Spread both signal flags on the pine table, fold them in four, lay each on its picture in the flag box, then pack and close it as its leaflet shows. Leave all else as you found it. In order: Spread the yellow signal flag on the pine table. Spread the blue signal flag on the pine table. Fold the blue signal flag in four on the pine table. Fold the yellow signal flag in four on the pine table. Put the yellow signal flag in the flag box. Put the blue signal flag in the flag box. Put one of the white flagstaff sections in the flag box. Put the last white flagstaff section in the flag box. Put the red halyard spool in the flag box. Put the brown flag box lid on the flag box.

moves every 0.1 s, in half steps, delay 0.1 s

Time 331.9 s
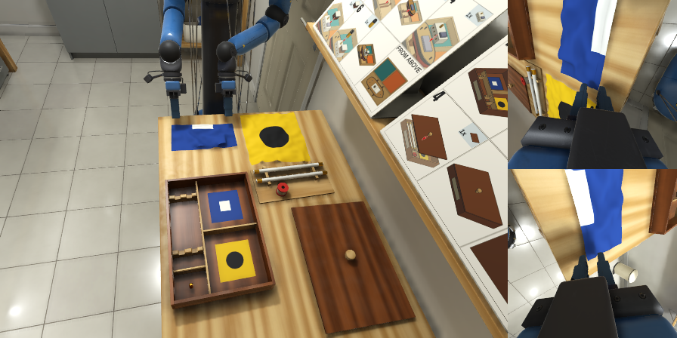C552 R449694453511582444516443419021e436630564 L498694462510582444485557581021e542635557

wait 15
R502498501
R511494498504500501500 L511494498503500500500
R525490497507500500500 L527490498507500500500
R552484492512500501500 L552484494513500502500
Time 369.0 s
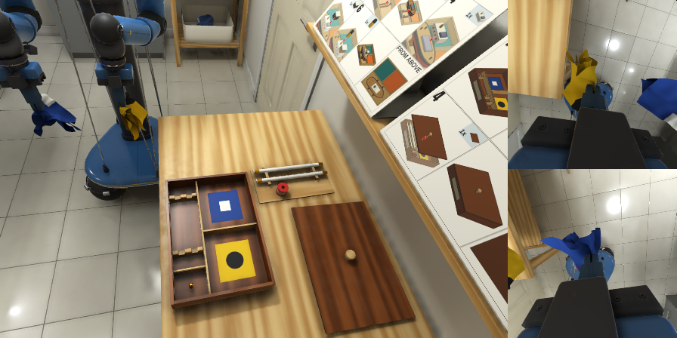C552 R355662414508598484403504477002e322635492 L412662425498598482403494478002e423634509

B501483500
B501489500
hold
B501499502
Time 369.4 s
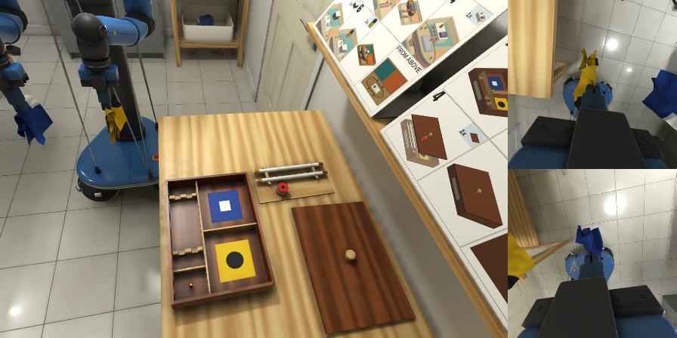C552 R347662412508598484403504477002e314635489 L403662422498598482403494478002e414634506

B503498505
B505496508
B508494512
B511491516
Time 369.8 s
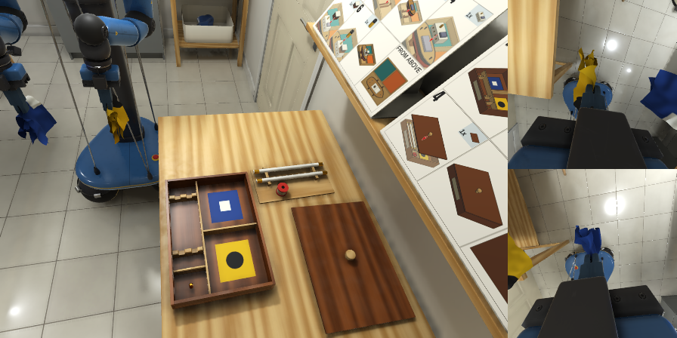C552 R349662411507598484403503476002e314635487 L405662422498598482403494477002e414634506

B514488519
B516486522
B518485526
B521484530
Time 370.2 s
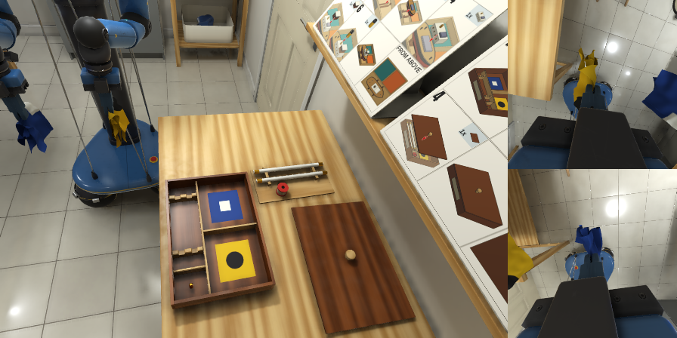C552 R351662403509598484404504471002e313635478 L407662418499598482404494471002e412634502

B523482534
B526479537
B528478539
B530477542
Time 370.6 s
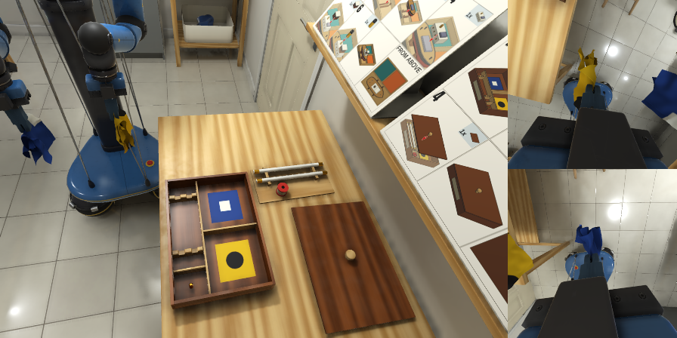C552 R358662393510598485407503462002e313635462 L412662413501598482407494463002e409634496

B531475545
B533473547
B535473550
B537472552
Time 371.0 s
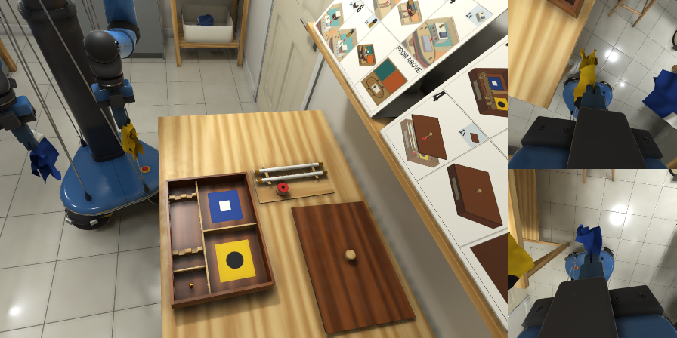C552 R369662378512598487413504450002e315635440 L420662404503598482413494451002e405634486

B538471554
B539469555
B541469557
B542468559
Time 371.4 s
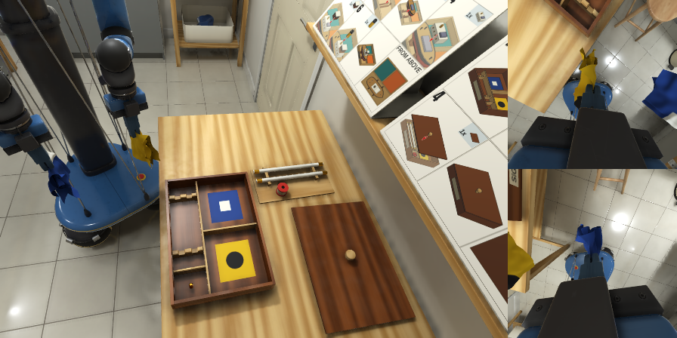C552 R387662361514598489424504435002e322635414 L432662396506598483423494436002e403634475

B542468559
B542467560
B543467561
B543467561
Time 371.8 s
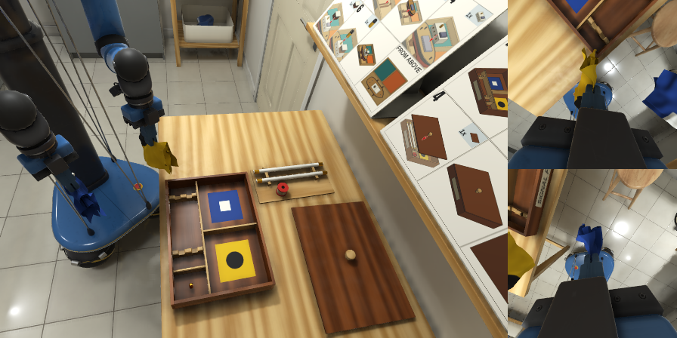C552 R408662347516598492437504422002e334635387 L446662390509598485436494423002e403634462

B544467561
B543467560
B543467560
B543468560
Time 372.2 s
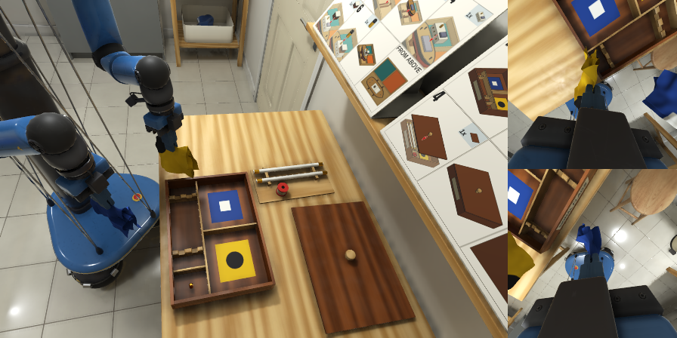C552 R432662337517598495453504412002e352635363 L461662386512598487452494413002e406634449

B542468559
B540469557
B540469556
B539470555
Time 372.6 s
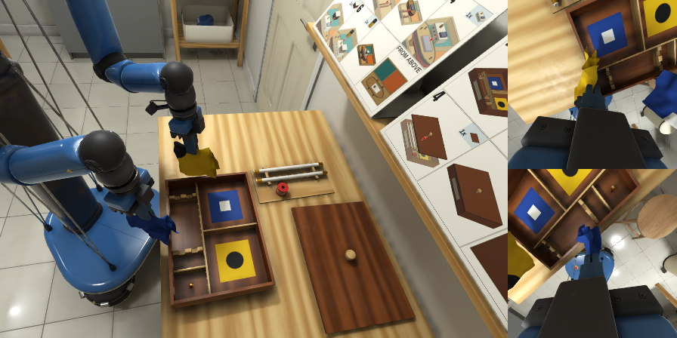C552 R454662332518598498467504406002e373635343 L475662385514598489466494406002e410634438

B537471553
B536472551
B534473548
B532475546
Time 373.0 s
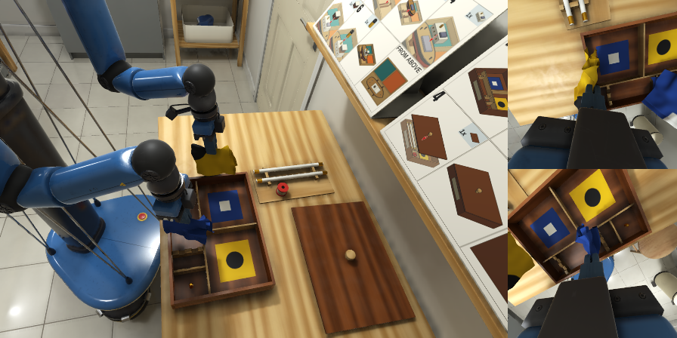C552 R477662330518598501483504401002e395635328 L489662386515598491483494402002e416634428

B531476544
B529477541
B526479538
B524481535
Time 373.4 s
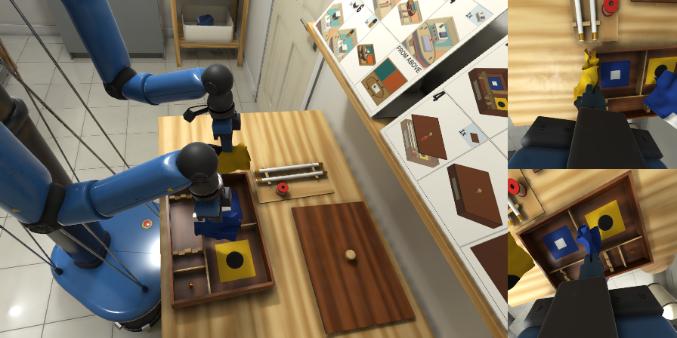C552 R498662333517598503499504400002e415635319 L501662390517598494498494400002e422634420

B522482531
B520484528
B517486525
B514488521
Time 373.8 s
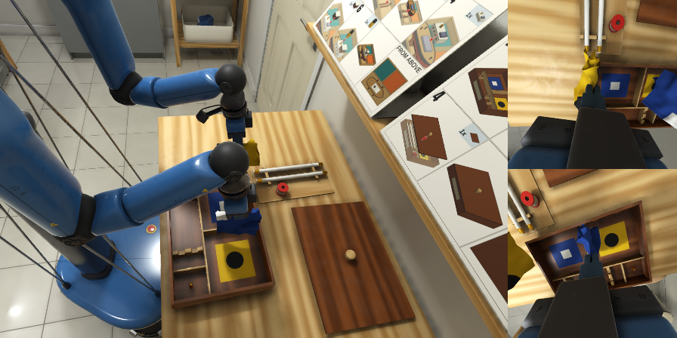C552 R511662336517598505509504400002e430635314 L509662393517598495508494400002e427634415

B512490517
B510492514
B507494510
B504497506
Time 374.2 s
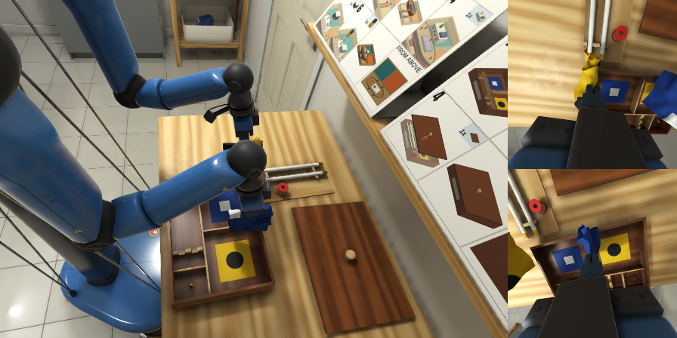C552 R518662338517598506514504401002e439635311 L513662395517598496513494401002e430634413

hold
hold
hold
hold
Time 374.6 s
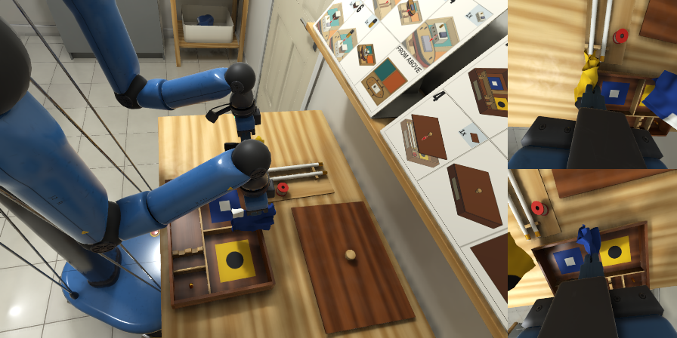C552 R520662339517598506515504401002e440635311 L514662396517598497515494401002e431634413

hold
hold
hold
hold
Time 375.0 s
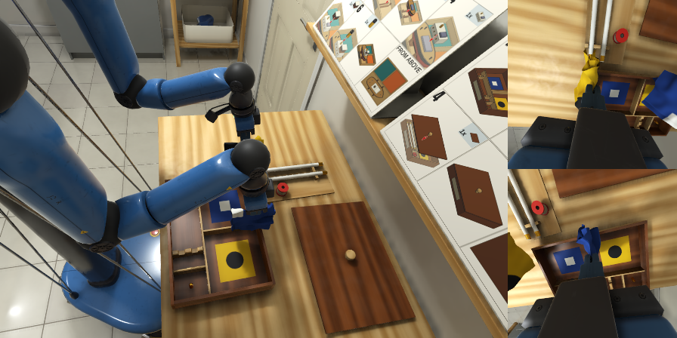C552 R520662339517598506515504401002e440635311 L514662396517598497515494401002e431634413

hold
hold
hold
hold
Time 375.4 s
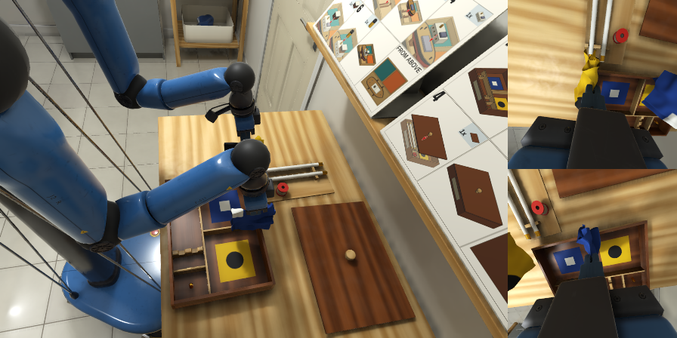C552 R520662339517598506515504401002e440635311 L513662396518598497515494401002e431634413

hold
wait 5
R485500494501500496500 L506500502499500502500
R467500487503500492500 L511500506496500502500
R442500481505500486500 L518500503492500504500
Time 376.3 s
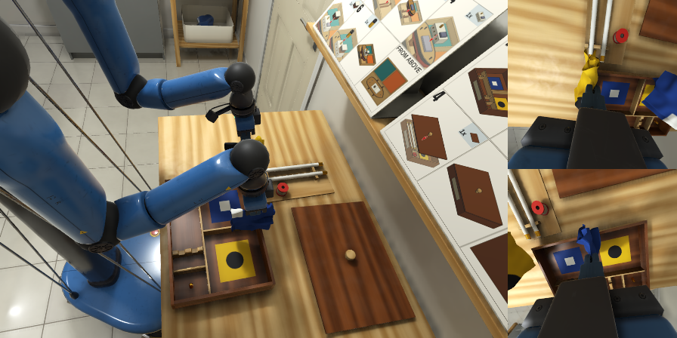C552 R519662338518598506515504401002e438635311 L514662396517598496515494401002e431634413

R421500472506500479500 L522502497491500506500
R410500467507500475500 L522500481490500507500
R411500468509500474500 L518500463488500509500
R421500472512500471500 L512502448490500507500
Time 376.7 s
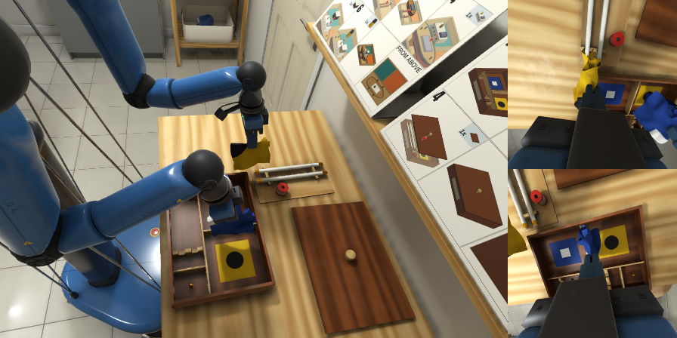C552 R503662333532594511516506401002e413633302 L519662395513599489515488402002e437633412

R433500476511500468500 L506502439492500507500
R443498479510500467500 L501502436492500507500
R451498482510500467500 L501500433492500507500
R451498482509500474500 L497500425493500510500
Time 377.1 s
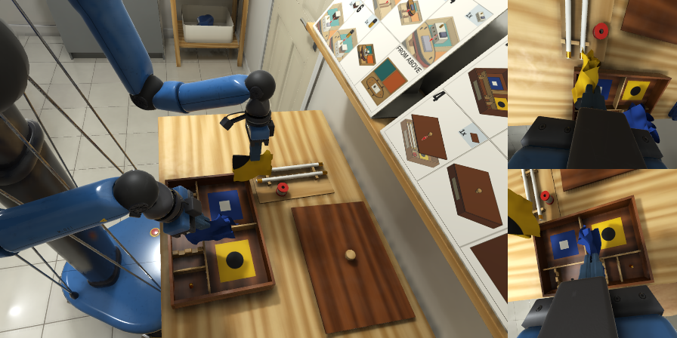C552 R487662327552584518518510402002e381617291 L520663382507598483516482403002e443631409

R449498481505500484500 L494500415494500511500
R451498482501500496500 L493502404496500512500
R451500482499500504500 L490502394495500514500
R456502485497500508500 L489500392496500512500
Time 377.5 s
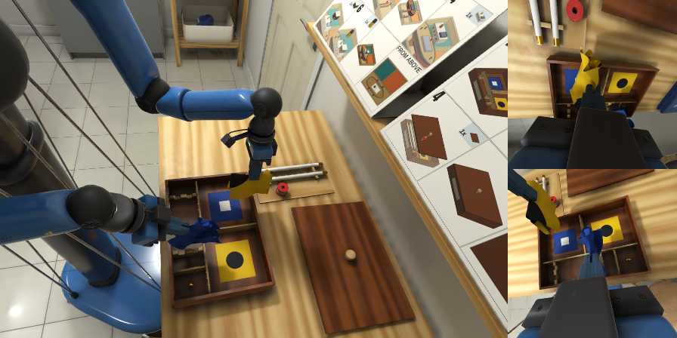C552 R476661323562576521519511402002e365601286 L519663363499598479517480404002e448629403

R466500489498500506500e477472507 L487500392494500511500
R479500494499500504500e484484518 L485500394494500508500
R491500498e492494514 L484500395495500506500
L484500395495500506500
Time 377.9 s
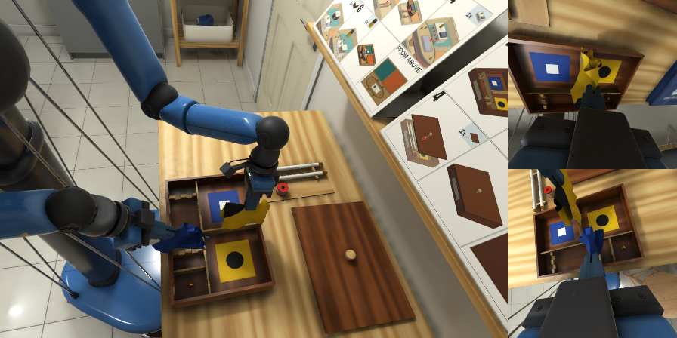C552 R469662320559579520518511402002e360594288 L517664342491597477519479404002e454624393

L485502398494500505500
L487510408493500502500
L491522426492500501500
L495540454487498500500
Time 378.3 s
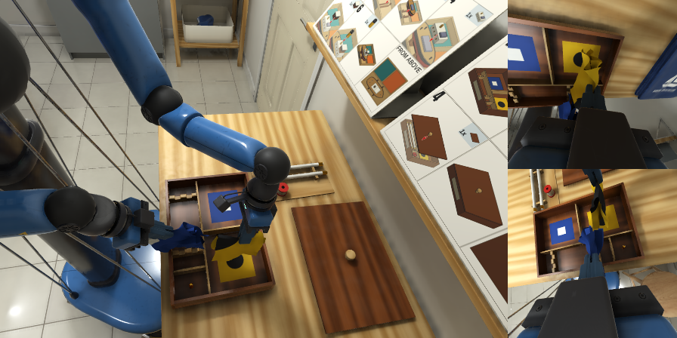C552 R468662320558579519518511402002e360594289 L513665317487595473520476405002e458619382

L497556480484498498500
L497562508481500495500
L496560525476500495500
L495554536475500493500
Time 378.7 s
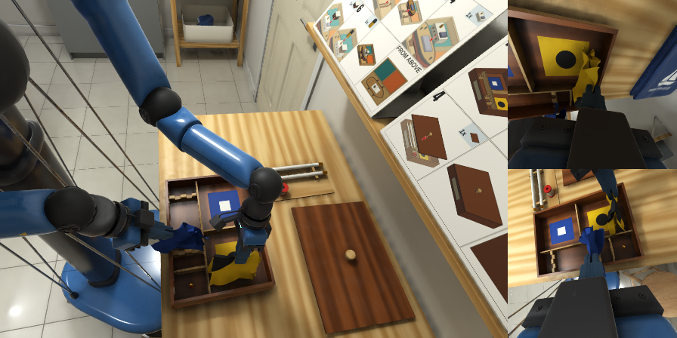C552 R468662320558579520518511402002e360594289 L512676311488592463520466408002e457620383

L492548544475500493500
L488544549478500496500
L489540547478500496500
L492538544482500497500
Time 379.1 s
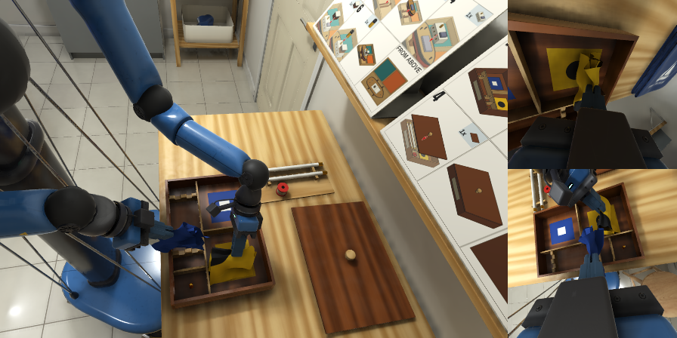C552 R468662320558579520518511402002e360594289 L510687320491584447518449416002e449627395

L493536540487500498510
L493532532491500498504
L493528525494500498510
L497516518
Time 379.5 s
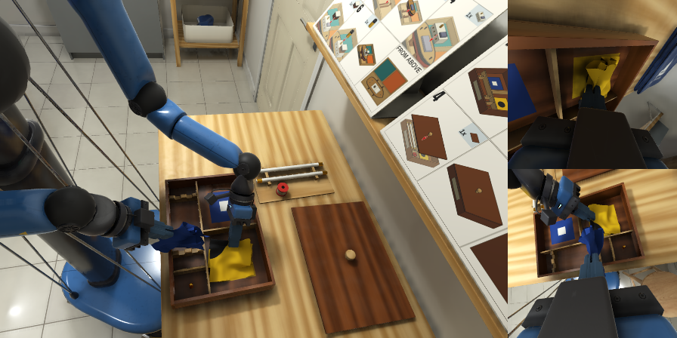C552 R468662321558579520518511402002e360594289 L508695329493578438517440422002e444630401

L498504513500500500511
L498494509
L501488508
L503482512
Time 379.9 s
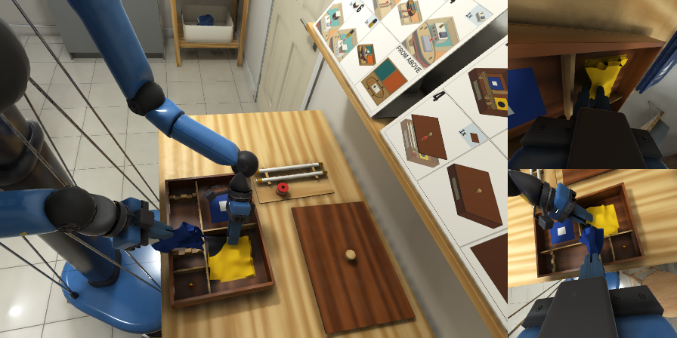C552 R468662321558579520518511402002e360594289 L507696332493577437516439423018e442631403

L504478515
L501480516
L500486510
L499492504
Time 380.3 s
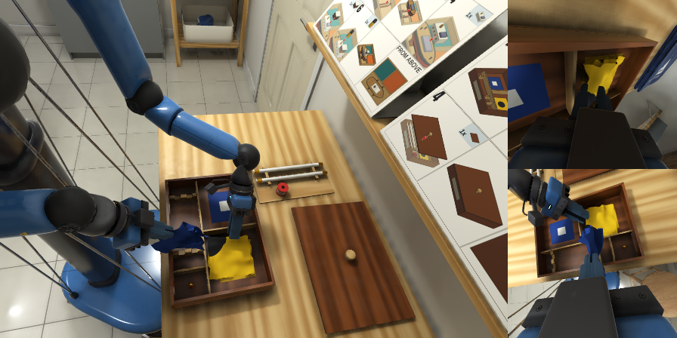C552 R468662321558579520518511402002e360594289 L508692335493577437516439423018e441632405

hold
L500500500
hold
hold
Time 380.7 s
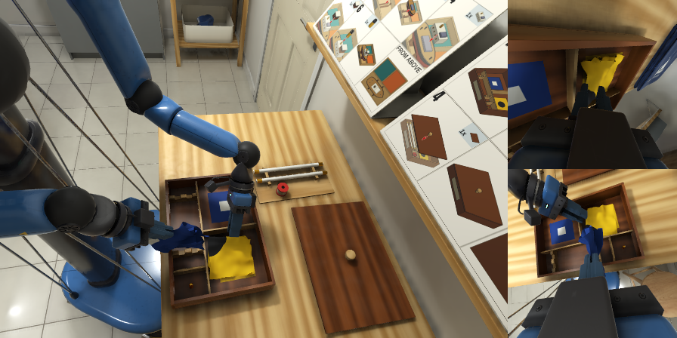C552 R468662320558579520518511402002e360594289 L508691335493577437516439423018e440632405

hold
hold
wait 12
L500486500
L500470503
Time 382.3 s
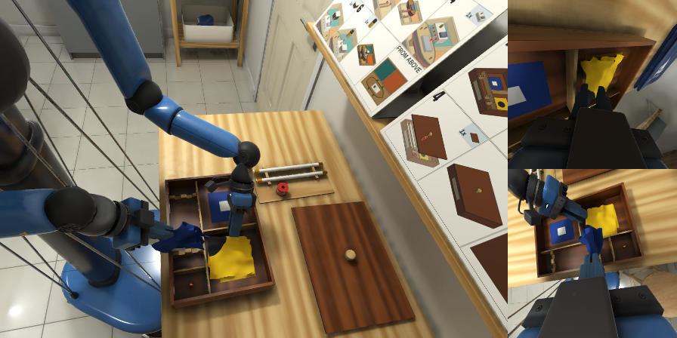C552 R468662321558579520518511402002e360594289 L508691335493577437516439423018e440632405

R500500503e511502473 L501454508500498500500
R502500507503498500500e524504438 L504444515503498500500
R508502513e554510393 L508458529504498501500
R514500518504498498500e580516375 L512478544504496501500
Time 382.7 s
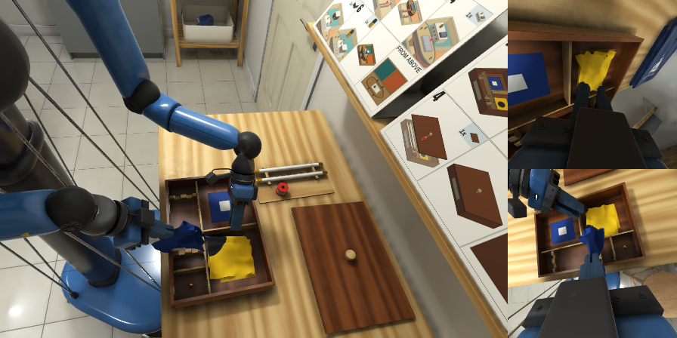C552 R469662321558579521519511402002e362594282 L508682337494578438517439422018e439632406

R516500522506498499500e573520407 L512488550506496499500
R517500531507498500500e554526456 L516492565507496500500
R525500547510496500500 L525496597510492500500
R528502556509496504500 L526502615513490500500
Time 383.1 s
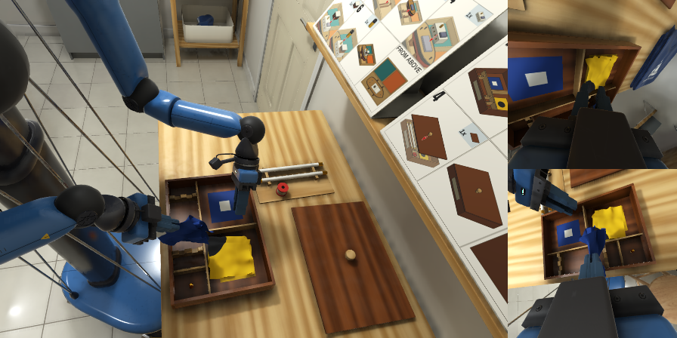C552 R471662325558578524521515403002e377599263 L511678346496580440519442421018e438633409

R528502559503496512500 L520504613513490500500
R527502553497494523500 L515504602513492500500
R528502549494494531500 L513504592513492500500
R528502552492494534500 L508506592514490501500
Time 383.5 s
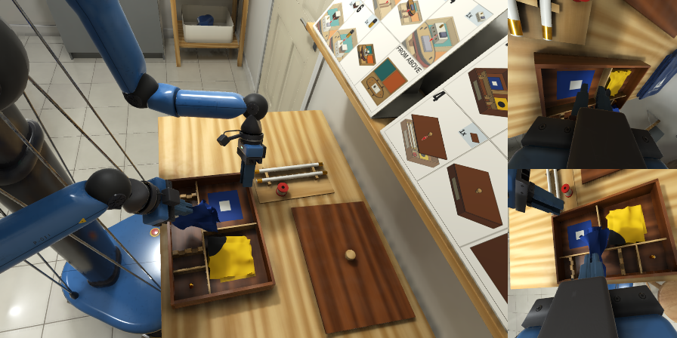C552 R478663339550582529522520405002e387613271 L516678373500586448525450417018e437633413

R531502559492494534500 L503504595516490502500
R535502567495494534500 L497502603517488501500
R541502579497492533500 L487502613520486500500
R546502585497492533500 L476502615522486504500
